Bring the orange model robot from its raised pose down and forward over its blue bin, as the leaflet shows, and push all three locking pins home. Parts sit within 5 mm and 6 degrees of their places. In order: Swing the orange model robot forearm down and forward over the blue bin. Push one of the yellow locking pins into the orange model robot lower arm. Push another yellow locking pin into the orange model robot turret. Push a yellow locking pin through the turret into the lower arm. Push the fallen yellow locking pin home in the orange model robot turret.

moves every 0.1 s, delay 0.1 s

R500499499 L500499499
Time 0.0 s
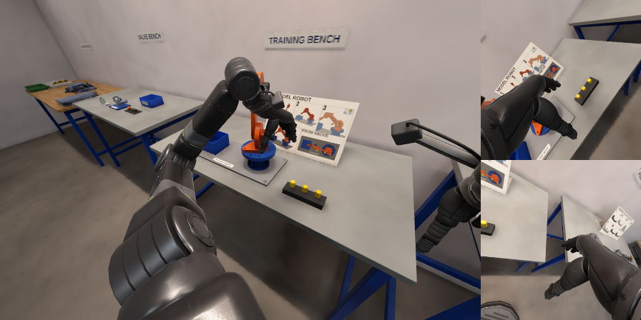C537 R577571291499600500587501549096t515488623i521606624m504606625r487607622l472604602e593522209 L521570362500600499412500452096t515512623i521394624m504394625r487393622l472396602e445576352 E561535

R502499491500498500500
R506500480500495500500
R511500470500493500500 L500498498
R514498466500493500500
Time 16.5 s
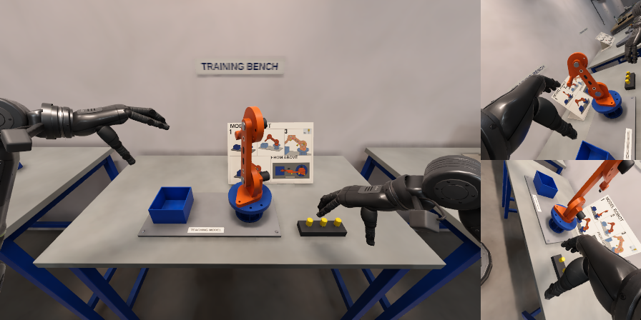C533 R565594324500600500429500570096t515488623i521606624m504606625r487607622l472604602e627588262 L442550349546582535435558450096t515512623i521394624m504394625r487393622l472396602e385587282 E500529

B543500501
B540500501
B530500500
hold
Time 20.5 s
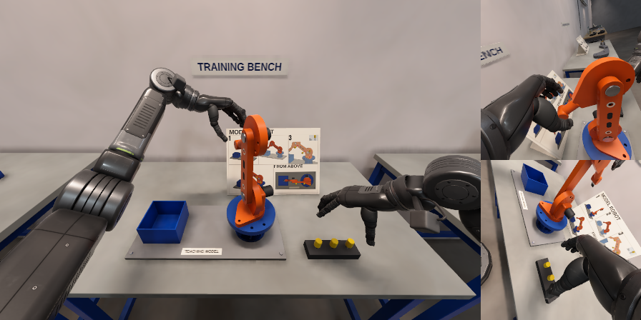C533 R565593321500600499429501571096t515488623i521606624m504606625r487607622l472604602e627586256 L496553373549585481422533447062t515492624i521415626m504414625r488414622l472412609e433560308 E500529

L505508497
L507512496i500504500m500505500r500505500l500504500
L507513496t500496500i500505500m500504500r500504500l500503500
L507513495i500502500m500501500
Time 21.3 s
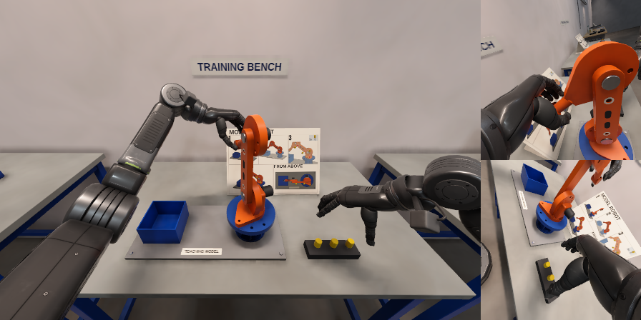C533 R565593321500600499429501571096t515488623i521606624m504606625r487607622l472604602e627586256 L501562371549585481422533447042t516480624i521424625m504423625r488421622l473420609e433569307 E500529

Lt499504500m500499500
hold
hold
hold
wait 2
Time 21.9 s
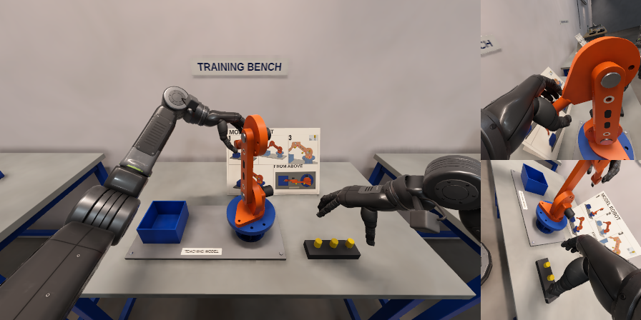C533 R565593321500600499429501571096t515488623i521606624m504606625r487607622l472604602e627586256 L502563371549585481422533447047t515484624i521422625m504422625r488421622l473420609e433569307 E500529

L498498498
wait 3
Lt500497500i500502500m500503500r500503500l500502500
Lt500495500i500504500m500505500r500505500l500504500
Li500504500r500505500
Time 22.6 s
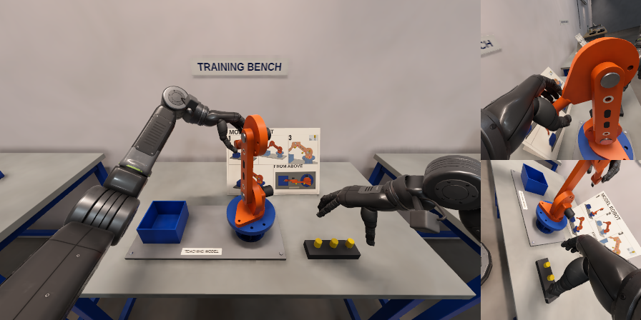C533 R565593321500600499429501571096t515488623i521606624m504606625r487607622l472604602e627586256 L501563371549585481422533447043t515482624i521424625m504425625r488424622l472422609e433569307 E500529

Lt500496500i500505500m500505500r500505500l500504500
Lt500497500i500504500m500505500r500505500l500504500
Lt500497500i500504500m500505500r500500499l500504500
Lt500497500i500504500m500505500r500499500l500504500
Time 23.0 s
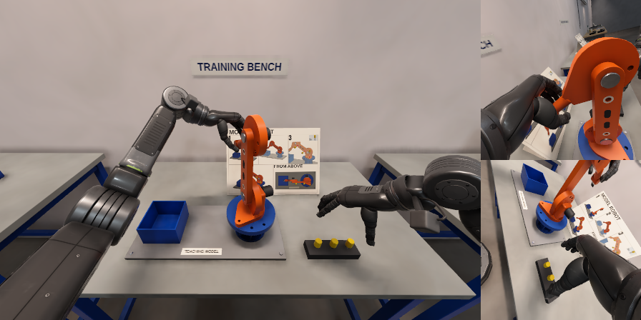C533 R565593321500600499429501571096t515488623i521606624m504606625r487607622l472604602e627586256 L502563371549585481422534447033t515478624i521430625m504431625r488427622l472427609e433569307 E500529

Lt500497500i500504500m500505500l500505500
Lt500497500i500504500m500499500l500505500
Lt500496500i500504500l500505500
Li500504500m500499499l500506500
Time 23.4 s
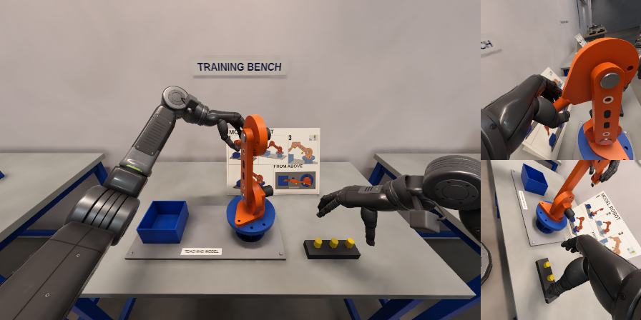C533 R565593321500600499429501571096t515488623i521606624m504606625r487607622l472604602e627586257 L501563371549585481422534447026t515474624i521434625m504431626r488426622l472433609e433569307 E500529

Lt500496500i500504500l500506500
Lt500497500i500499500l500506500
Lt500497500i500499500l500506500
Lt500497500l501506500
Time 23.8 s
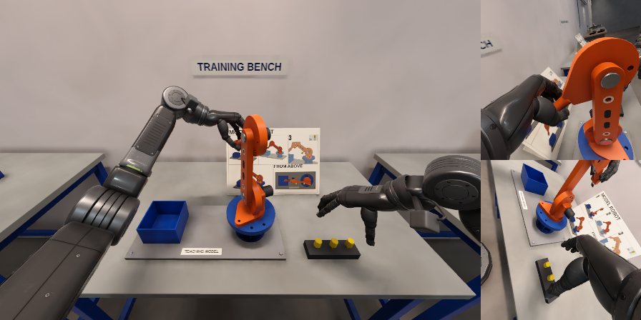C533 R565593321500600499429501571096t515488623i521606624m504606625r487607622l472604602e627586256 L501563371549585481422533447022t515470624i521435626m504431625r488426622l471439610e433569307 E500529

Lt500497500l501507499
Lt500497500l501507499
Lt500494499i500505499m500502500r500502499l502494499
Lt502481493i500512496m500506498r500503499
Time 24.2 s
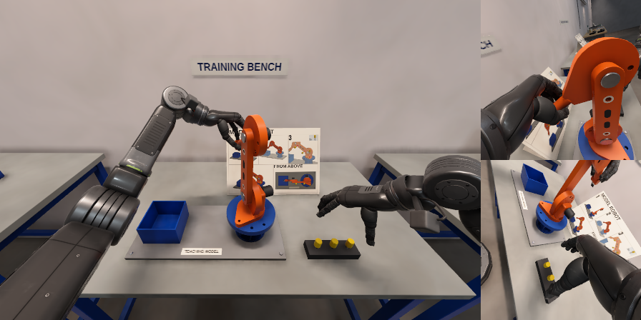C533 R565593321500600499429501571096t515488623i521606624m504606625r487607622l472604602e627586256 L501563371549585481422533447021t515468624i521435626m504431625r488426622l470443609e433569307 E500529

Lt503469486i499518494m500509497r500505499
Lt502476490i499513496m500507498r500503500l501499500
Lt502476490i499513496r500503500l501503499
Lt503473488i500515495m500507498r500504499
Lt504470485i499517494m500508497r501505499l501504499
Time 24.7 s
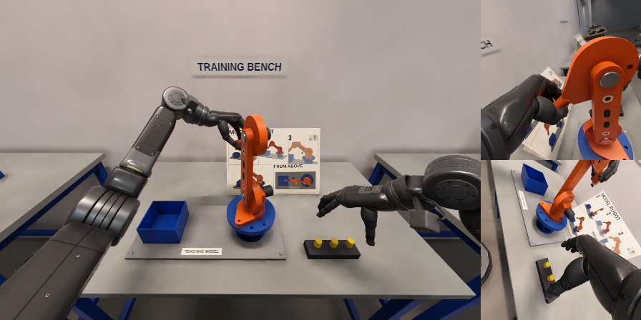C533 R565593321500600499429501571096t515488623i521606624m504606625r487607622l472604602e627586257 L502563371549585481422534448015t515465623i520438625m505433624r488427621l471438609e433569307 E500529

Ll501502500
Lt504468485i499518494m500509498l501502500
L497498500l502503500
L496498501499498500500
L495499502499497500500
L493500503499496500500
L491500505498495500500
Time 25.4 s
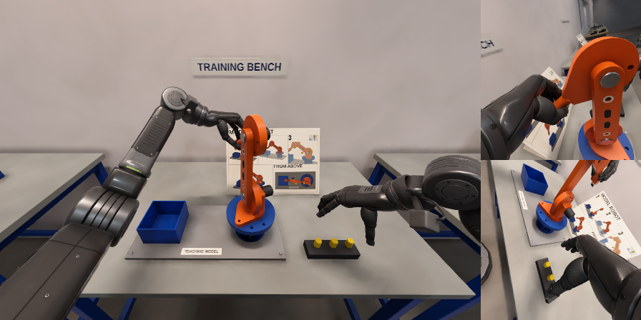C533 R564593320500600499429501571096t515488623i521606624m504606625r487607622l472604602e626587256 L500563371550585482423534446015t515466624i521438625m505434625r488428622l471439609e431570307 E500529

L489500506498494500500
L488500507498493500500
L487501506498492499500
L487501506498492499500
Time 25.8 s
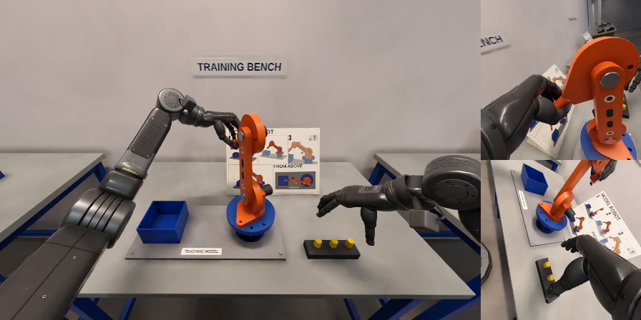C533 R565593321500600499429501571096t515488623i521606624m504606625r487607622l472604602e627586257 L497563374552584485428533439015t515466624i521438625m505434625r488428622l471439609e430571307 E500529

L486501505498492499500
L486501505498492500500
L487501504498492500500
L486502504498492499500
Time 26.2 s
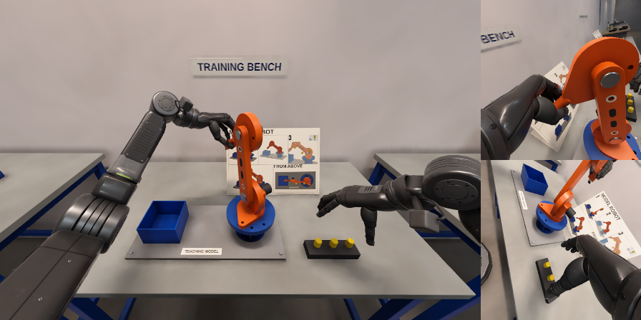C533 R565593321500600499429501571096t515488623i521606624m504606625r487607622l472604602e627586257 L493564376554583489435533431015t515466624i521438625m505434625r488428622l471439609e426573305 E500529

L485503503498492499500e487504496
L485503503498492499500
L485503503498493499500
L487504502498493499500
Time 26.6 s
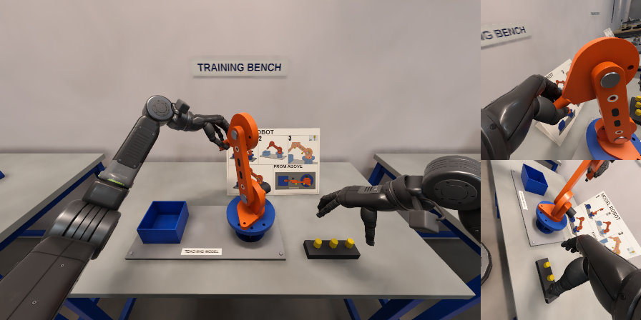C533 R564594320500600499429501571096t515488623i521606624m504606625r487607622l472604602e626587256 L488566377556582492442533425015t515466624i521438625m505434625r488428622l471439609e421577304 E500529

L486504501498493500500
L489502500499495500500m499508496r500505499l502501500
hold
hold
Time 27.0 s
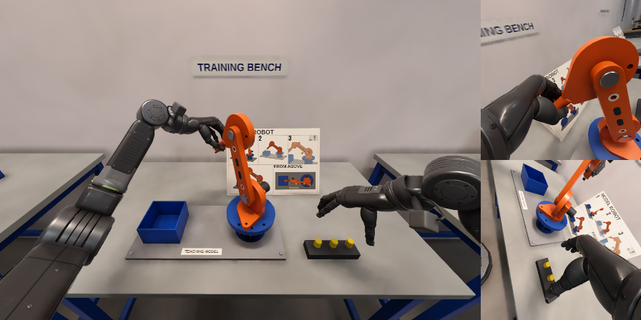C533 R564594320500600499429501571096t515488623i521606624m504606625r487607622l472604602e626587256 L485568377557582495447532422015t515466624i521438625m504434624r488428622l471439609e418579302 E500529

hold
L494500501499498500500
L491500501499496500500
L489501500499495499500
L488502500499495499500
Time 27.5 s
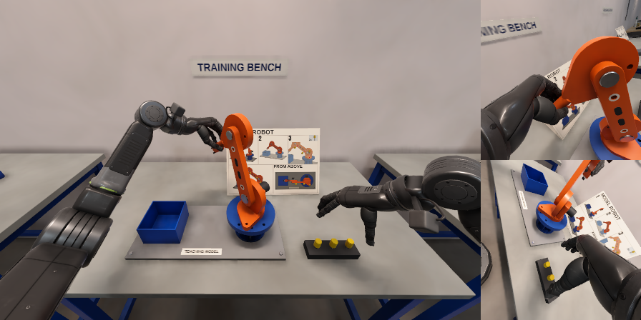C533 R564594320500600499430501571096t515488623i521606624m504606625r487607622l472604602e626587256 L483568378557582496449532420015t515466624i521438625m504434624r488428622l471439609e416579302 E500529

L488502500498495499500
L487502500498495499500i499518493m500508497r500505499l504500500
L487502499499494499500
L486503499499493499500
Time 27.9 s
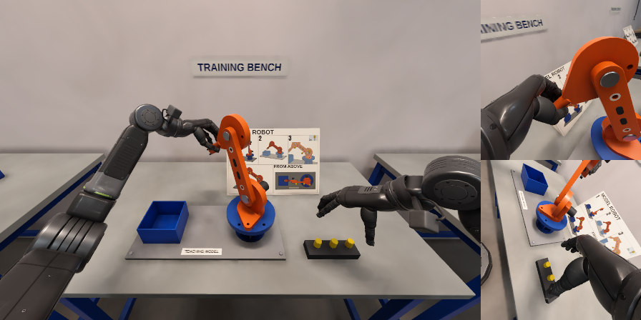C533 R564594320500600499429501571096t515488623i521606624m504606625r487607622l472604602e626587256 L480569378559581499455532417015t515466624i521438625m505434624r488428622l471439609e413582300 E500529

L485503498498493499500l504502499
L483504498498493499500
L482504497498492499500
L481505496498492499500
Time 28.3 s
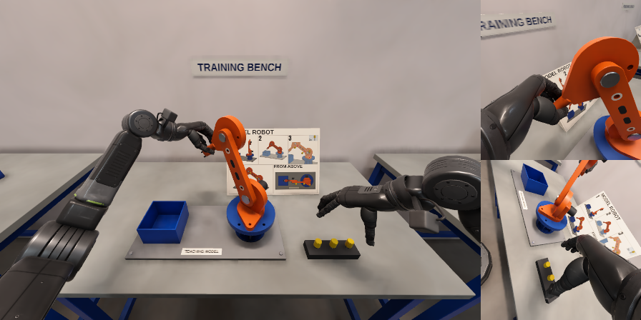C533 R564594320500600499429501571096t515488623i521606624m504606625r487607622l472604602e626587256 L475571377559580504463531412015t515466624i521438625m505434624r488428622l471439609e409584297 E500529

L481505494498491498500
L481506494498491498500
L480508493498490498500
L480509492498490498500
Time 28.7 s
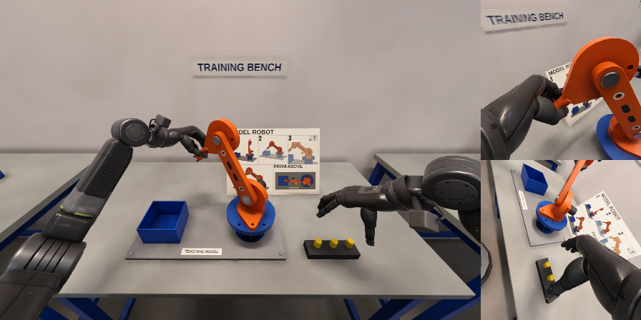C533 R564594320500600499429501571096t515488623i521606624m504606625r487607622l472604602e626587256 L469574375560579509474530408015t515466624i521438625m505434624r488428622l471439609e403588292 E500529

L480510491498490498500
L480510489498490498500
L480510487498489498500
L480510486499489498500
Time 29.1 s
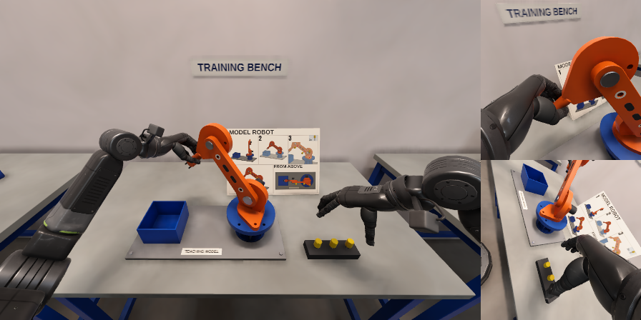C533 R564594320500600499429501571096t515488623i521606624m504606625r487607622l472604602e626587256 L463578371561578516487530405015t515466624i521438625m505434624r488428622l471439609e397593285 E500529

L481512486499489498500
L482513487498490498500
L483512486498490498500
L484511486499490498500e485506480
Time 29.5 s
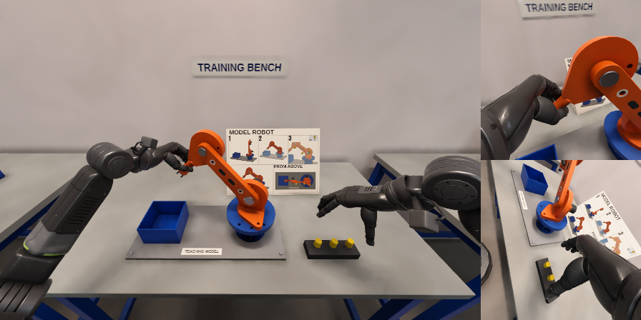C532 R564594320500600499429501571096t515488623i521606624m504606625r487607622l472604602e626587256 L457582367560577523501529404015t515466624i521438625m505434624r488428622l471439609e392598278 E500529

L485510485499491498500e486506480
L486509485499492498500
L487509486498492498500
L489509487499492498500
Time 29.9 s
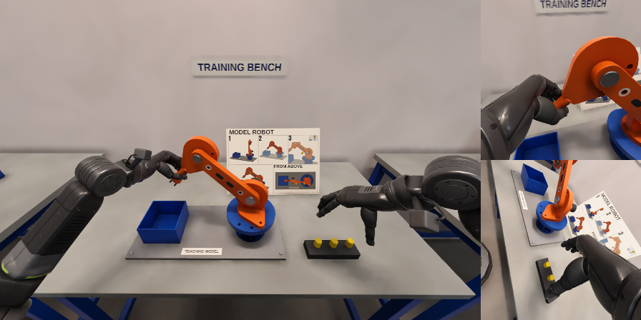C533 R564594320500600499429501571096t515488623i521606624m504606625r487607622l472604602e626587256 L453586361559575530512528405015t516466624i521438625m505434624r488428622l471439609e388600270 E500529

L490509488499493498500
L491508488499493498500
L491507488499493499500
L492506489499494499500m500508498l505501499
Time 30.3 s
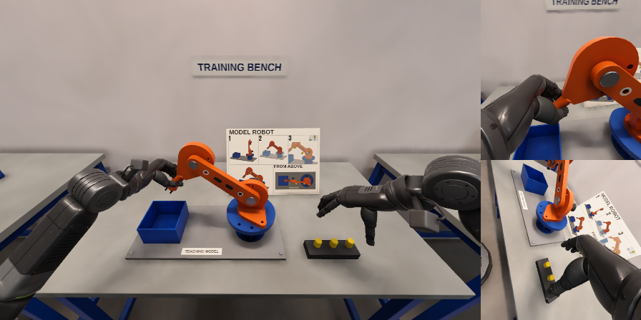C533 R564594320500600499429501571096t515488623i521606624m504606625r487607622l472604602e626587256 L450589357557574535520528406015t516466624i521438625m505434624r488428622l471439609e386603265 E500529

L492506490499495499500
L492506491499495498500
L492507491499495499500t503468484l505500500
L493506491499495499500
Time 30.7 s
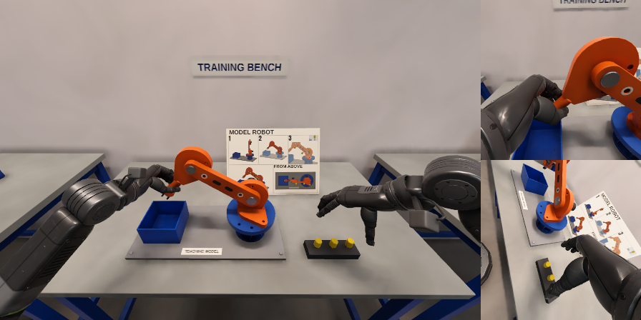C533 R564594320500600499429501571096t515488623i521606624m504606625r487607622l472604602e626587256 L449592354556573538526528408015t516466624i521438625m505434625r488428622l471439609e385605261 E500529

L495504493
L496502497
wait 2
L496500499
L496501498499499499500
L496502497
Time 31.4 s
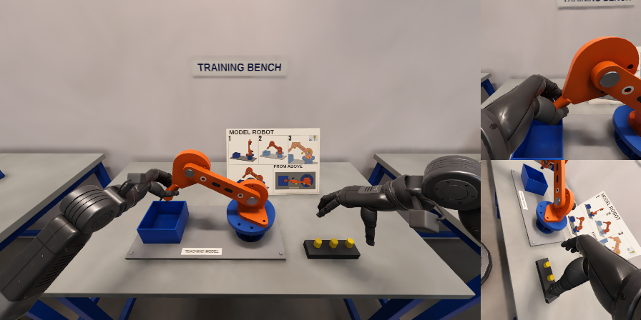C532 R564594320500600499429501571096t515488623i521606624m504606625r487607622l472604602e626587256 L448593352555573539529528408015t516466624i521438625m505434625r488428622l471439609e384606259 E500529

L497502497499499498500
L497502498
L497502498499499499500
L497501498499499499500
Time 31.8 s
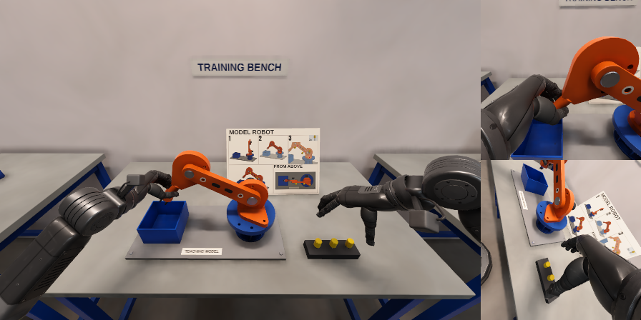C533 R564594320500600499429501571096t515488623i521606624m504606625r487607622l472604602e626587256 L448594351556573540530527408015t516466624i521438625m505434625r488428622l471439609e384606258 E500529

hold
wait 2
Rr500499500
Ri501500500m501500500r500480501l501492504
Ri502500500r501448487l503463506
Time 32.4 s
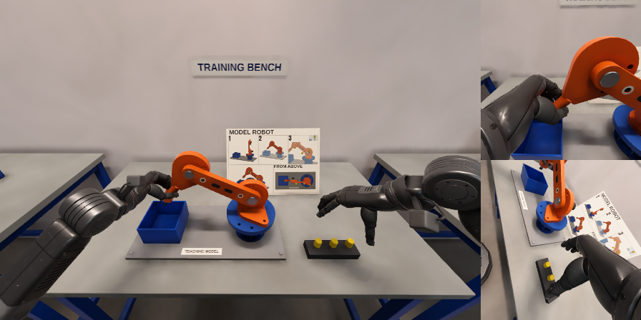C533 R564594320500600499429501571096t515488623i521606624m504606625r487605622l472604602e626587256 L448594351556573540530527409015t516466624i521438625m505434625r488428622l471439609e384606258 E500529

Ri502500500m502500500r502438457l507439486
Rr502459447l506447460
Rl505474456
Rr501499488l501496474
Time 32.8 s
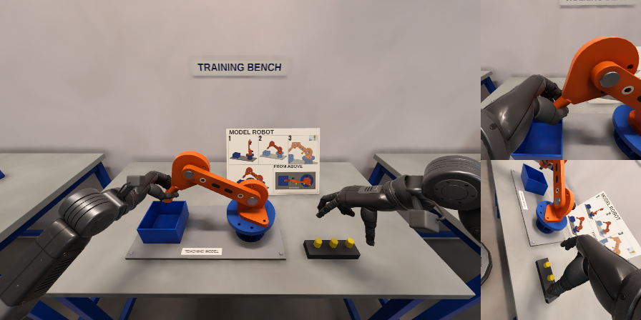C533 R564594320500600499430501571096t515488623i523606624m506606625r489540575l479539579e626587256 L448594351556573540530527409015t516466624i521438625m505434625r488428622l471439609e384606258 E500529

Rr500500498
R499499500500501500500t500502501i501494501m500497500r500500497l500501495
R498503501500504500500t500508501i501489501m500492500
R497508503500509500500t500511501i500486501m500488500l500500497
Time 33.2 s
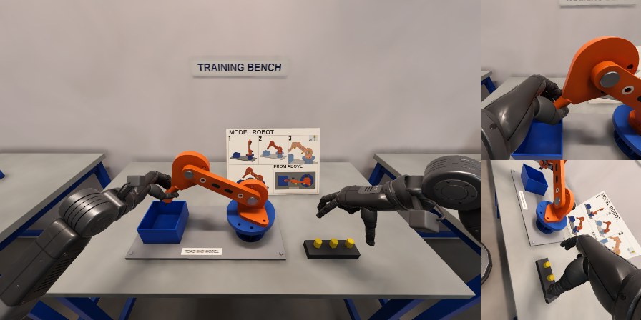C533 R564594321500600499430501572096t515489623i524601625m506605625r490540568l479539561e626587256 L448594351556573540530527409015t516466624i521438625m505434625r488428622l471439609e384606258 E500529

R497511505500512500500t500512501i500488500m500488500r500500499
R497512506500513500500t500512500i500489500m500488500
R497512507501514500500t500512500i500489500m500488500
R496513507501515500500t500512500i500495500m500488500
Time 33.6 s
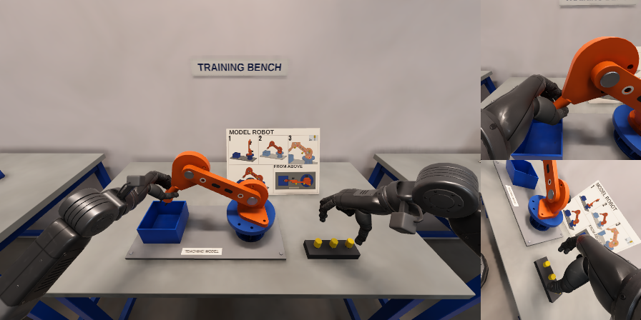C533 R564598323500600498442501582068t515504625i524585626m506589625r490540566l479539560e625589255 L448594351556573540530527409015t516466624i521438625m505434625r488428622l471439609e384606258 E500529

R496515507500516499500t500505500i500495500m500495500
R496517507500516499500t500504500i500498500m500496500
R496518507500516500500t500501500m500499500
R496518507501517500500t500509499i500495499m500494499r500500498l500500499
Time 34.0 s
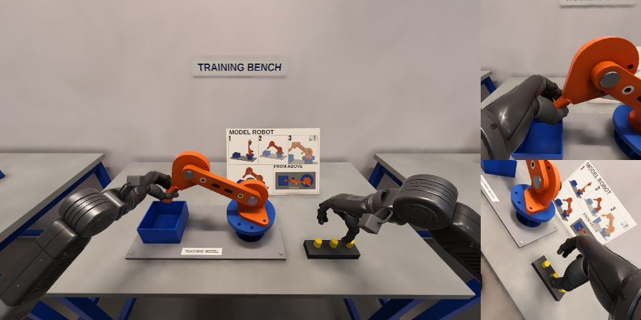C532 R563605326500600499462501592052t515513625i524579626m506580625r490540566l479539560e623593256 L448594351556573540530527409015t516466624i521438625m505434625r488428622l471439609e384606258 E500529

R496516507501516500500t500501500i500499500m500499500r501500500l501500500
R496515506500516499500i500501500r500500501
R497514506500515499500t500497500r500500501l500500501
R497513505500513500500
